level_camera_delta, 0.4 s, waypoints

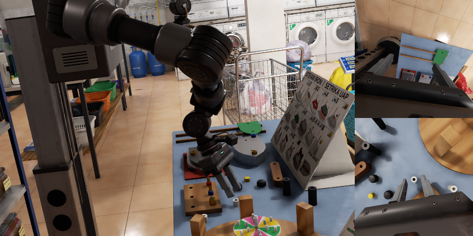R 90 531 1052, 37 91 -21, -49 0 -87, 36. L 4 254 1747, -1 100 0, 100 1 2, 103. Base. Camera 582, -3 28 96, 99 12 0

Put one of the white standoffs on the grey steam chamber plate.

R501531503500500500500 L500500500 B500500500
